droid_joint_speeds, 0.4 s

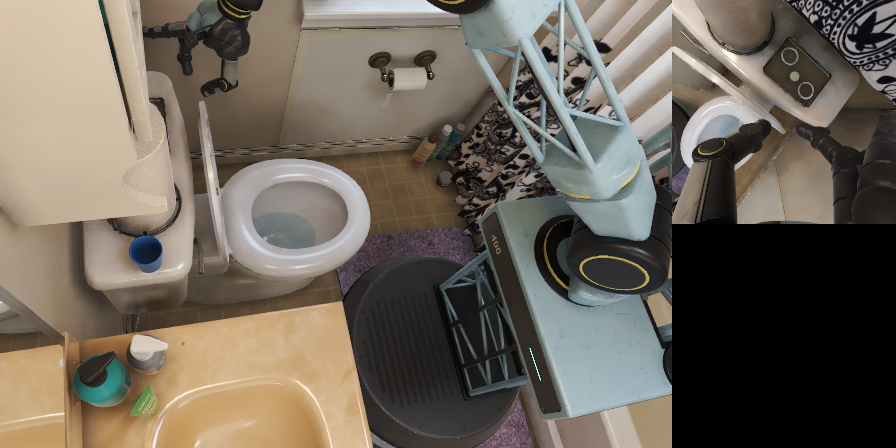R joints 36 48 -20 94 56 43 -38, 625 -526 93, 37 8 -93, 57 -81 15, 32, tips 0 -29 176, 30 122 159, 0 26 178, -30 118 163. Torso joints 530. Camera 679 185 1017, -26 -35 -90, -96 20 20

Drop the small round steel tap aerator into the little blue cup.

[0.21, 0.22, 0.20, -0.18, 0.48, 0.06, 0.32, 0.79, 0.000, 0.000, 0.000, 0.000, 0.000, 0.000, 0.000, 0.000, 0.000, 0.000, 0.007, -0.005, 0.000]
